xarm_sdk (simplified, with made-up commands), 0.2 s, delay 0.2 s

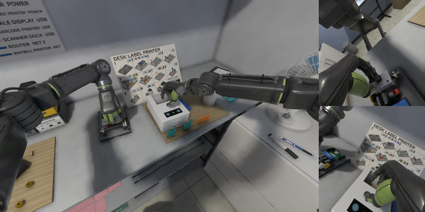R 574 -30 972, 7 33 -94, 80 54 26, 18, tips 15 24 124, 15 70 125, 6 44 74, -10 40 66, -21 39 60. L 495 221 926, 1 2 -100, 93 36 2, 8, tips 15 -34 124, 24 -57 125, 7 -58 126, -10 -43 56, -22 -42 51. Base. Head 0 44. Camera 107 0 1381, 72 0 -69, 0 -100 0
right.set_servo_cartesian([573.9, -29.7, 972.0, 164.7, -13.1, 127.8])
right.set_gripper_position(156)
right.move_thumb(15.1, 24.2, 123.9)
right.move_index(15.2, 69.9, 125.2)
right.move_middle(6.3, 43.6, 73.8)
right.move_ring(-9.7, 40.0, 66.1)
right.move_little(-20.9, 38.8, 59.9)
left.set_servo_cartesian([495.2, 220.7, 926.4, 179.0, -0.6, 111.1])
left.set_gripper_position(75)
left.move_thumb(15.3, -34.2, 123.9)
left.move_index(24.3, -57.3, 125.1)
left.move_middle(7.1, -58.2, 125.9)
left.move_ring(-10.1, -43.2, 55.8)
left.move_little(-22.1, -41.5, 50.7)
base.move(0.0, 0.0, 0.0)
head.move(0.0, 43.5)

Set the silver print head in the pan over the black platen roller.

right.set_servo_cartesian([573.8, -29.9, 972.0, 164.7, -13.1, 127.8])
right.set_gripper_position(150)
right.move_thumb(15.1, 24.3, 123.9)
right.move_index(15.1, 69.6, 125.2)
right.move_middle(6.3, 43.9, 73.9)
right.move_ring(-9.8, 40.2, 65.4)
right.move_little(-21.1, 39.2, 59.5)
left.set_servo_cartesian([495.5, 220.6, 923.0, 179.0, -0.5, 111.1])
left.set_gripper_position(0)
left.move_thumb(20.3, -55.3, 116.9)
left.move_index(21.3, -46.3, 121.1)
left.move_middle(6.0, -48.2, 121.1)
left.move_ring(-10.2, -43.4, 55.7)
left.move_little(-21.8, -41.5, 50.6)
base.move(-0.1, 0.0, 0.0)
head.move(0.2, 43.5)
